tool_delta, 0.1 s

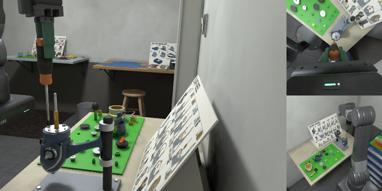R -211 48 535, 3 100 1, 61 -1 -79, 31. Base. Camera 373, 1 25 97, 100 -5 0

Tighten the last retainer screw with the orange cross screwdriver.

R500502502499500559470 B500500500
